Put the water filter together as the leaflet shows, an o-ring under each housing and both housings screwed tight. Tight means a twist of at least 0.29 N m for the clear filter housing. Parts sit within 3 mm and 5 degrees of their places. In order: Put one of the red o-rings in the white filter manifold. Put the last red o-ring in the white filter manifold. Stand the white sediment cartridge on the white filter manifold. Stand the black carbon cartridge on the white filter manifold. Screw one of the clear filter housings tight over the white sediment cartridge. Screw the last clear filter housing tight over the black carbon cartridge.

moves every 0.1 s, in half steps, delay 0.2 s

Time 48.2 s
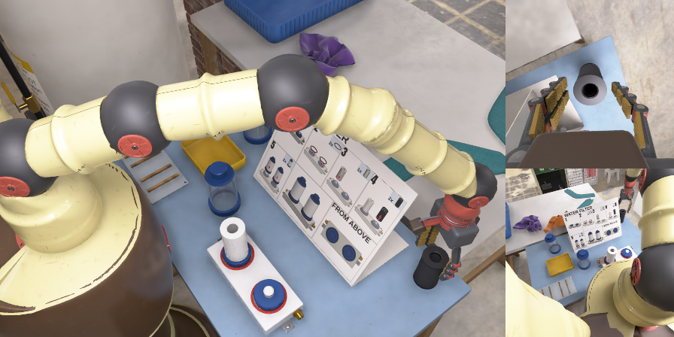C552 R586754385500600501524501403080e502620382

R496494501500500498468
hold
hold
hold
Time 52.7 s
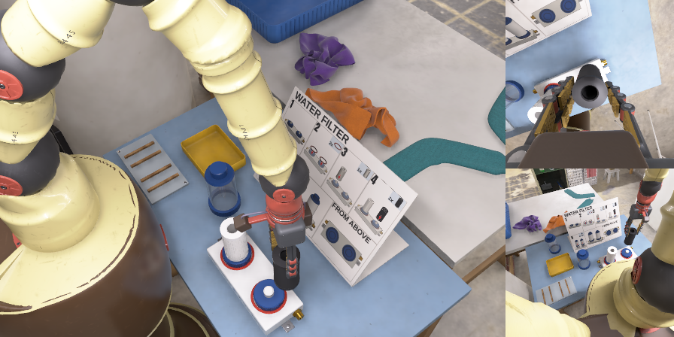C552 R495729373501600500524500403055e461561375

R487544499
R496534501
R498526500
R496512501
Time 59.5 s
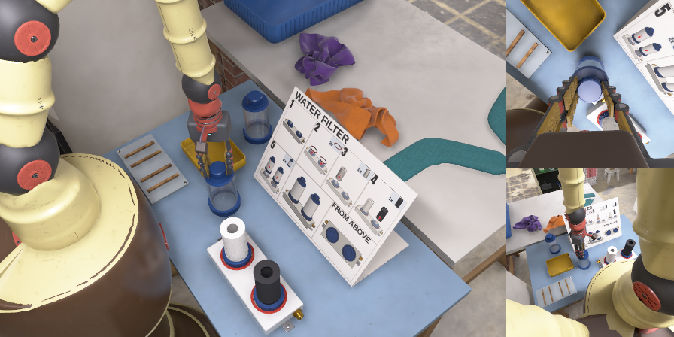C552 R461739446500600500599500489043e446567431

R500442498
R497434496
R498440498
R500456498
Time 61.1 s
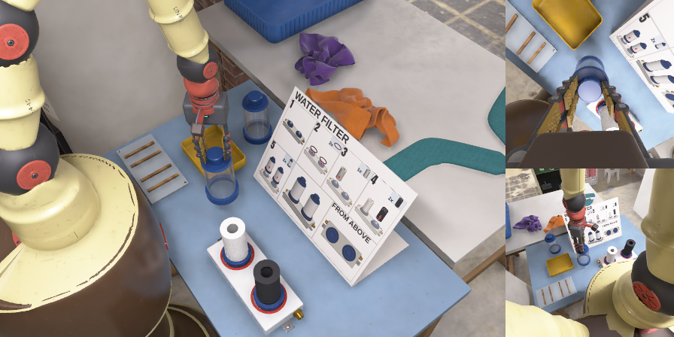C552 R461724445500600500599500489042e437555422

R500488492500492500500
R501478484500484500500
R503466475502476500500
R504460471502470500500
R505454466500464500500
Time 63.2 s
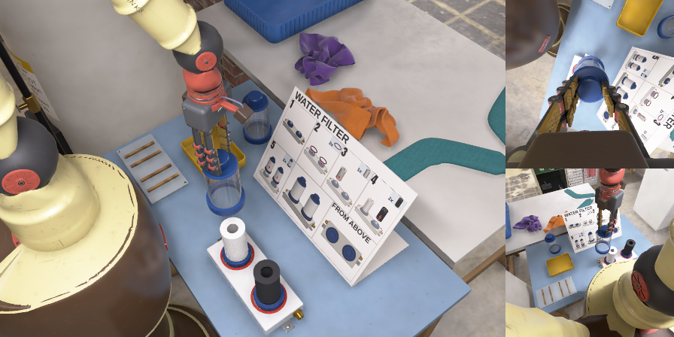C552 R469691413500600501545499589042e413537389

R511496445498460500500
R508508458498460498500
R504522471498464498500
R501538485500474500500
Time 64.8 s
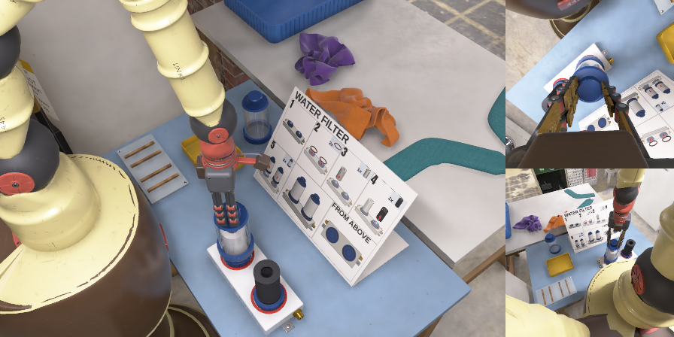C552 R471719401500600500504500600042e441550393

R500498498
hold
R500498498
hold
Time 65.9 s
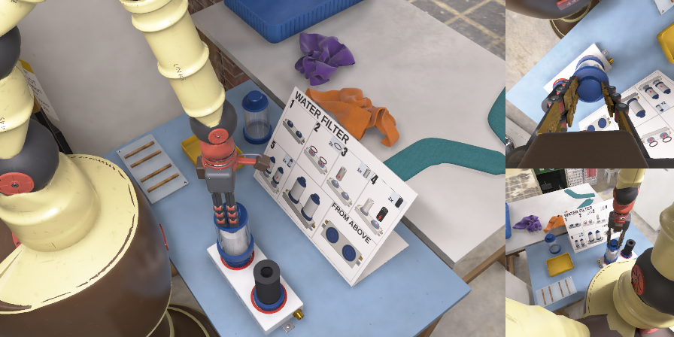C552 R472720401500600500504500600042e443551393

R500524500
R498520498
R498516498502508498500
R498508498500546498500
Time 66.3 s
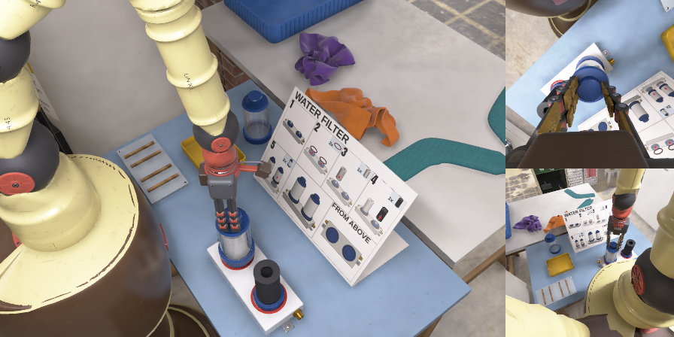C552 R472727401499600500505500600042e449555395

R498500498500588500500
R502498498500612500500
R502498498500618500500
R500498498500618500500
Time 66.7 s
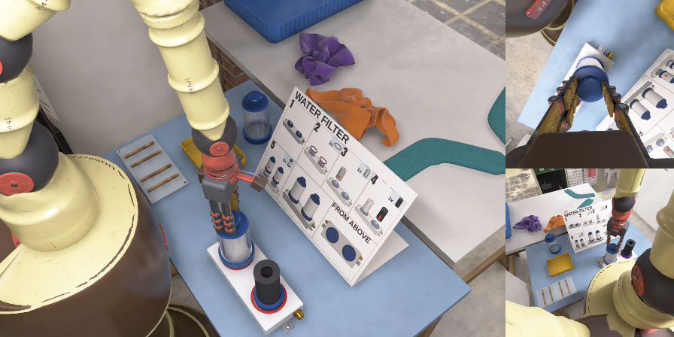C552 R471728401500600500552500585042e450557395

R500498498500618500500
R499498496500618500500
R499498496500618500500
R499498496500618500500
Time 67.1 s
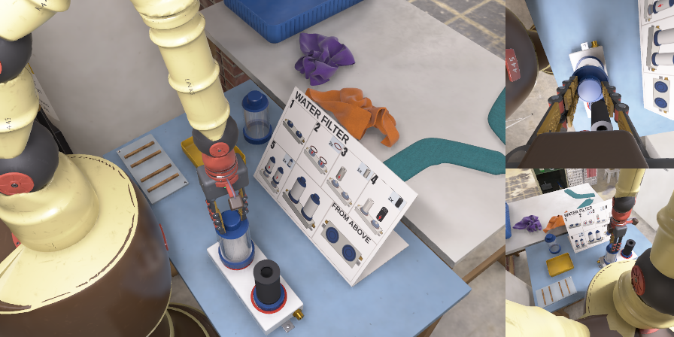C552 R472728401500600500598500519042e450557395

R499498496500618500500
R499498496500620500500e503504504
R498498498500620500500
R498498498500618500500
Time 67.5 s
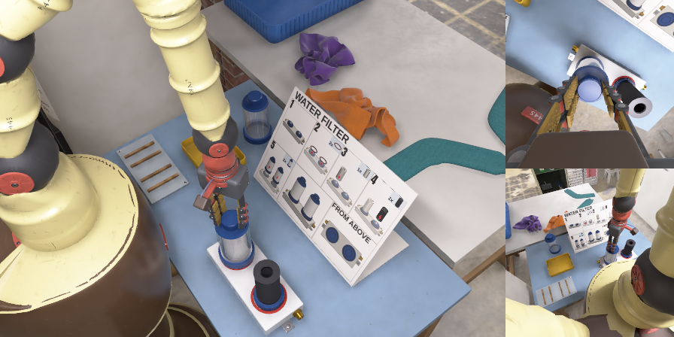C552 R472728401500600500574500432042e450557395

R498498498500618500500
R498498498500618500500
R498498498500618500500
R498498498500618500500
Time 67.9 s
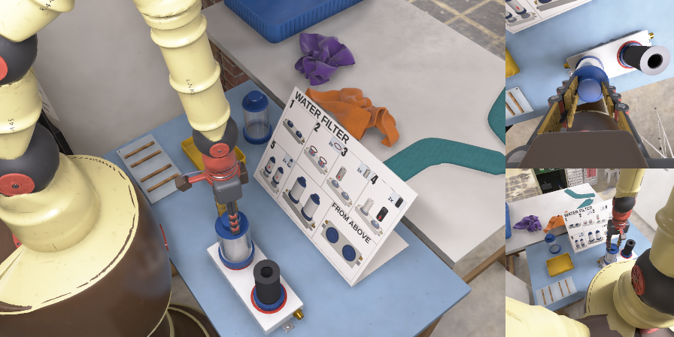C552 R472728401500600500500500400042e451557395

R498498498500618500500
R498498500500618500500
R498498500500618500500
R498498500500618500500
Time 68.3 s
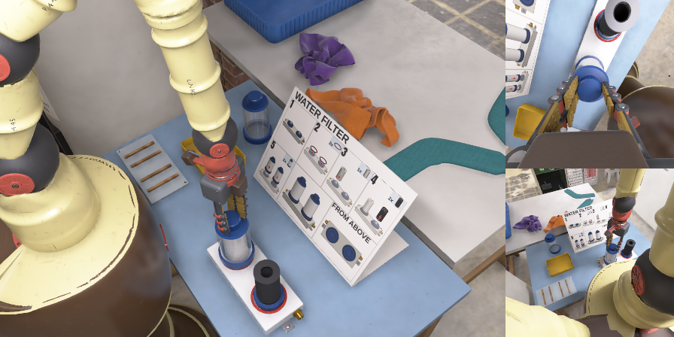C552 R472728401500600500433500425042e451557395

R500498500500618500500
R500498500500618500500
R500498500500618500500
R500498500500618500500
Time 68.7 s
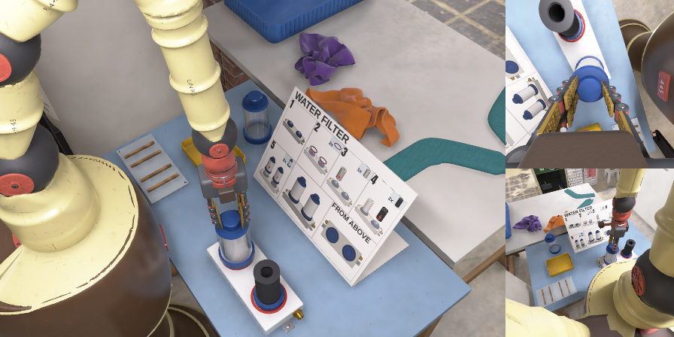C552 R471728401500600500400500499042e451557395

R500498500500618500500
R500498500500618500500
R500498500500610500500
R502498500500572500500
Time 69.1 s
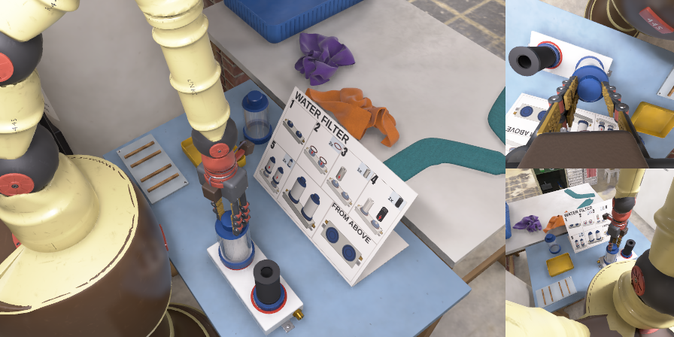C552 R471728401500600500432500573042e452557395

R502498498500530500500
hold
hold
R502498498500498498515
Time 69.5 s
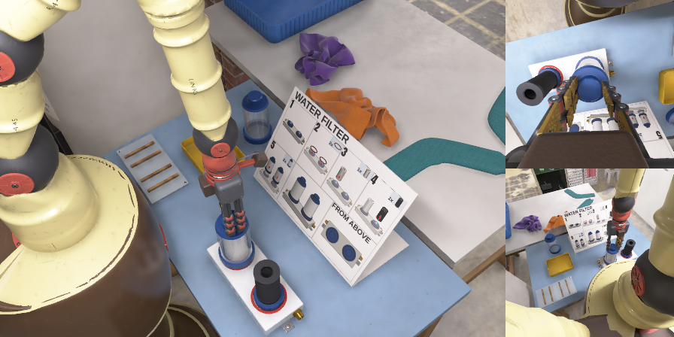C552 R471728401499600500459500591042e452557395

hold
hold
hold
R500498498
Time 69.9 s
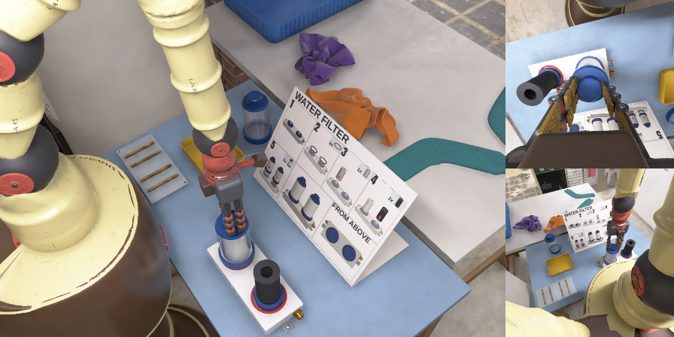C552 R472728401500600500458500591047e452557395

Re487506495
R496498499500492500500
R496496499500454500500
R498496498500410500500
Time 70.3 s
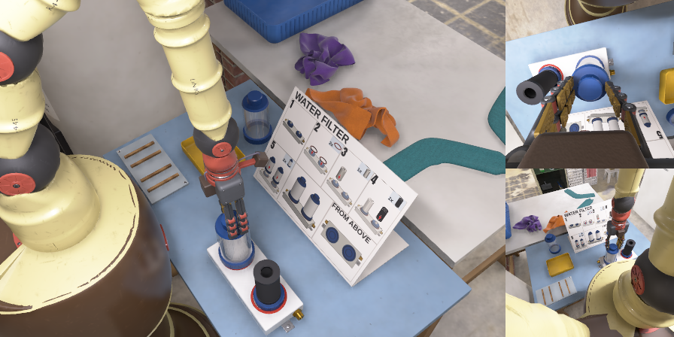C552 R472729401500600500457500590057e451557395

R500498498502386500500
R500498498502382502500
R497498496500382502500
R498496498500380500500
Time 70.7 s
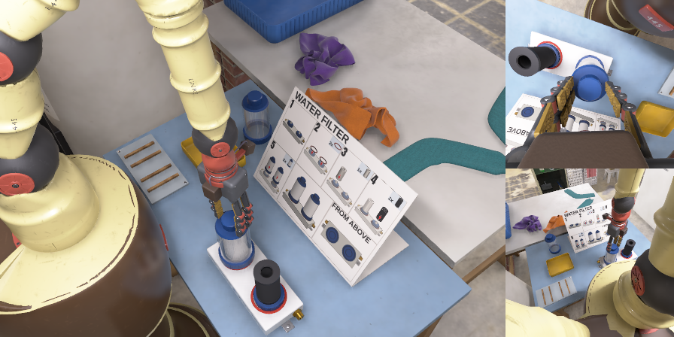C552 R472728401500600500409500541057e452557395

R498496498500380500500
R498496498500380500500
R497498496500382500500
R497498496500382500500
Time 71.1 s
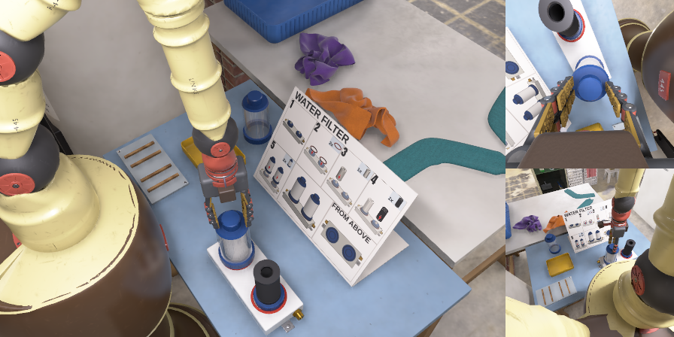C552 R472728401500600500414500450057e452557396

R500498498500382500500
R502496500502380500500
R498498498500382502500
R500498498500380500500
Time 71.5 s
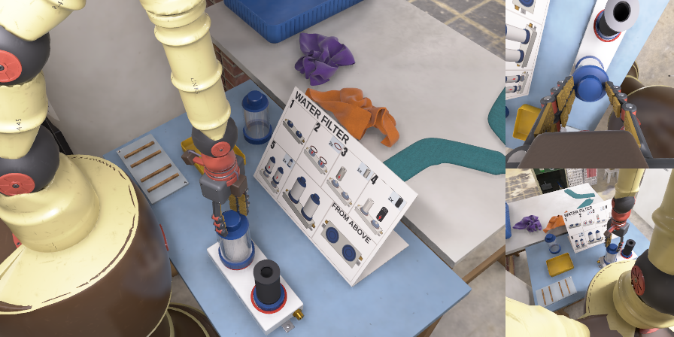C552 R472728401500600500479500402057e454556396

R497498496500380500500
R498496498502382500500
R498496498500382502500
R500498498500380502500
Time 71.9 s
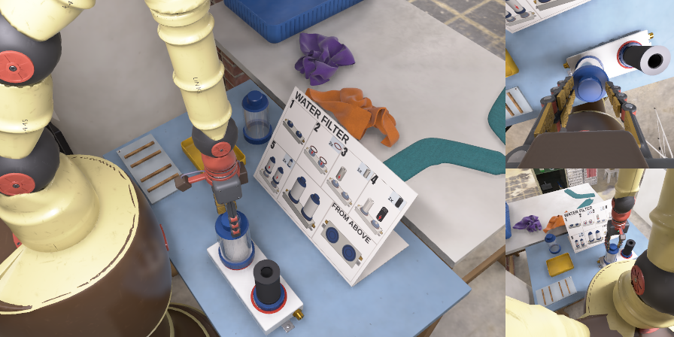C552 R471728401500600500558500419057e455556396

R500498498502380500500
R498498498502382500500
R498496498502382500500
R500496498502382502500
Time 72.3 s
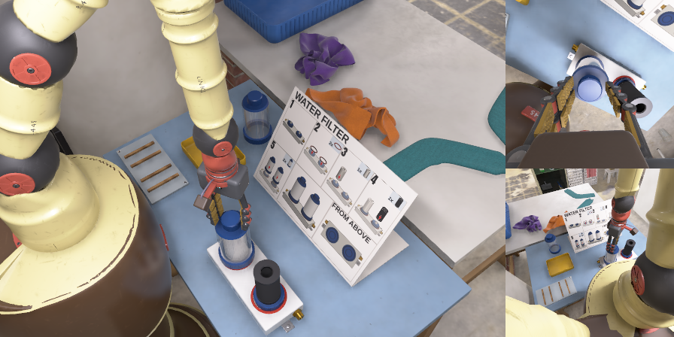C552 R472728401500600500598500479057e457556397

R500498498502382502500
R500498498502382502500
R498498498502382502500
R498496498502382502500
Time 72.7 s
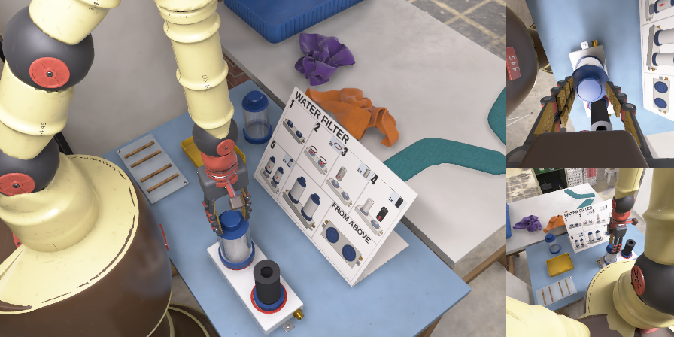C552 R472728401500600499581500558057e459556397

R498498498502382502500
R498498498502390502500
R498498498500428502500
hold
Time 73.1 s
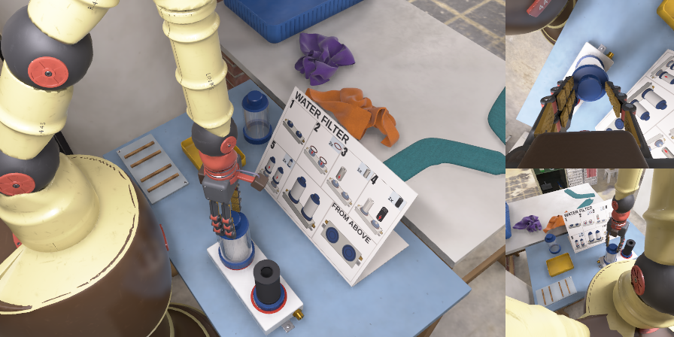C552 R472728401501600500513500599057e458555397

R498498498502496502500
R497500496502500502475
R497498496
hold
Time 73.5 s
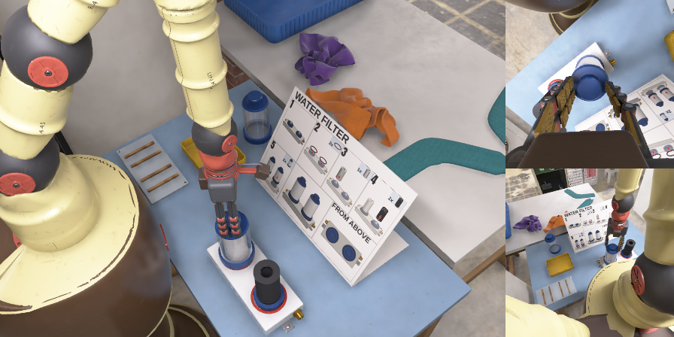C552 R472728401501600499500501600057e458555397

hold
hold
hold
hold
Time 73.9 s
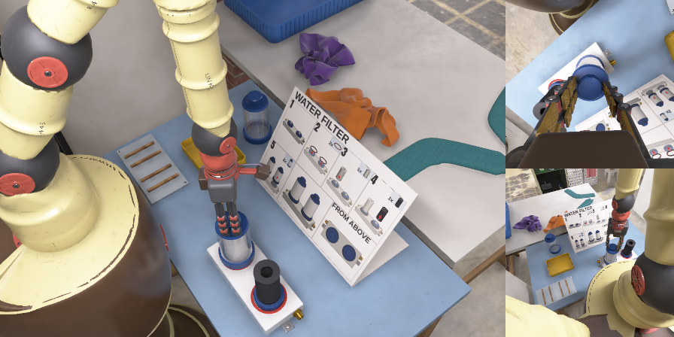C552 R472728401501600500500500600043e458555397

hold
R498500498500508502500
R498500498500548502500
R498500498502590502500
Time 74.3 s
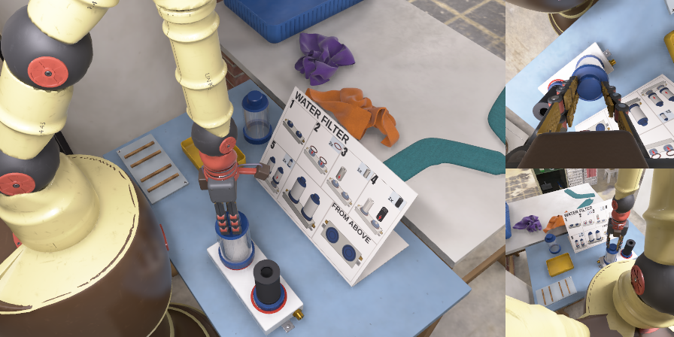C552 R472728401501600499504500600042e458555397

R498500498502614502500
R498500498500618500500
R498500498500618500500
R498500498500618500500
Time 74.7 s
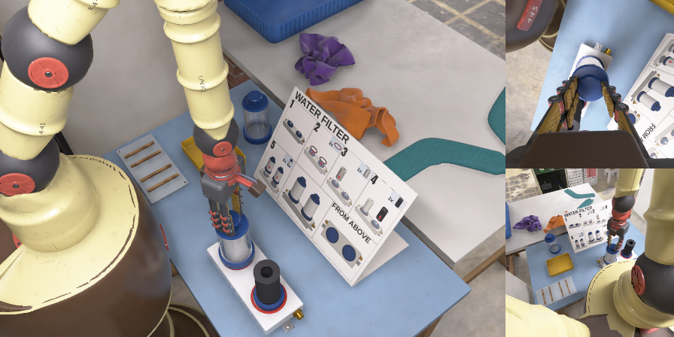C552 R472728401500600500567500575042e458555397

R498500498500618500500
R498500500500618498500
R498500500498618500500
R498500500498618500500
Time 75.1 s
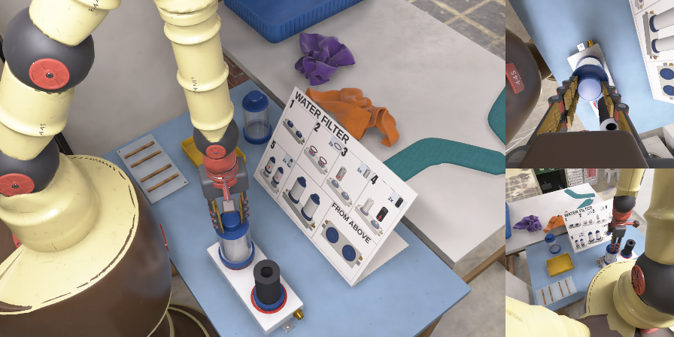C552 R472728400500600500600500501042e459555396

R498500500498618500500
R498500500498618500500
R500500500498618500500e502504502
R500500500498618500500
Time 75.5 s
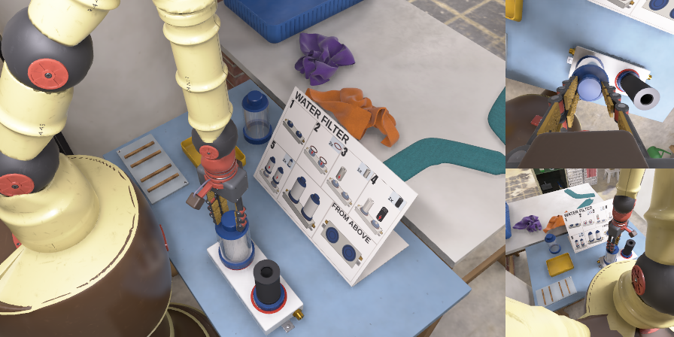C552 R471728400500600501568500427042e459555397

R500500500498632500500
R500500500498652500500
R500500500498652500500
R500500500498632500500
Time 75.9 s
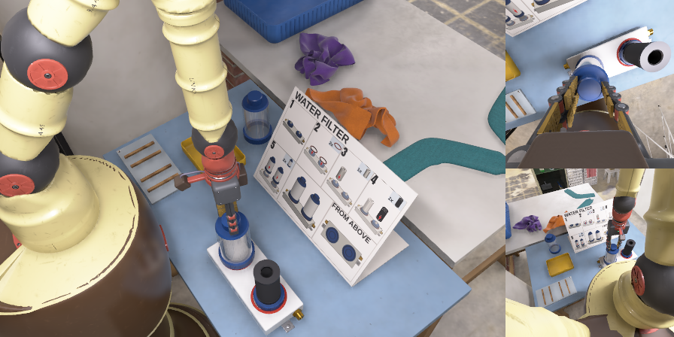C552 R471728401500600500497500400042e458556397

R500500498498618500500
R500500498498618500500
R500500498498618500500
R500500498498618500500e507504505
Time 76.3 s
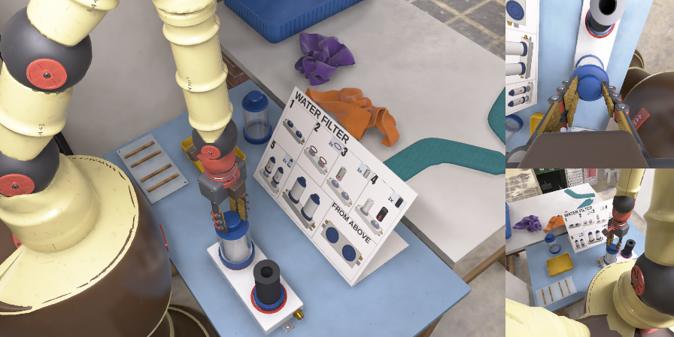C552 R471728401500600501414500448042e458556396

R500500498498618500500
R500500498498630500500
R500500498498642500500
R500500498498630500500
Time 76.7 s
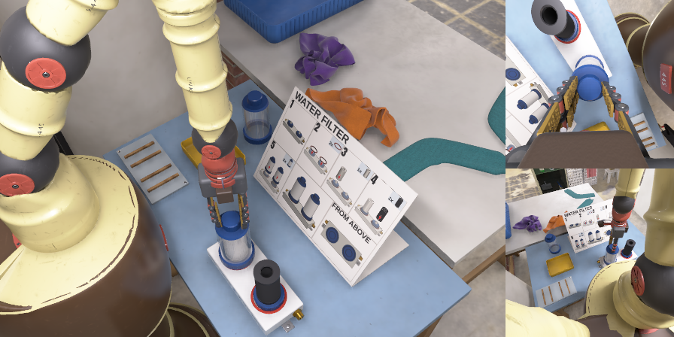C552 R472729401500600500401500514042e459556397

R499500496498618502500e506504501
R499500496498610502500
R497500496498584502500
R497500496498556502500
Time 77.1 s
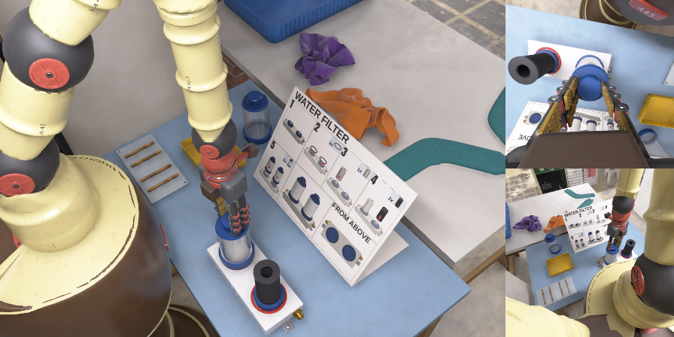C552 R472729401501600500444500583042e459556397

hold
hold
hold
R498500498500498500515
